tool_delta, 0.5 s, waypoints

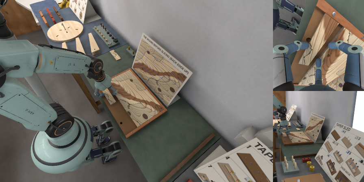R -172 660 422, 10 99 7, 83 -13 55, 58, tips 0 -37 138, 32 19 139, -32 19 138. Base. Camera 693, 0 84 54, 100 0 0

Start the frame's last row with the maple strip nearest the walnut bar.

R501520503500500500501t500500500i500499500m500500500 B500500500
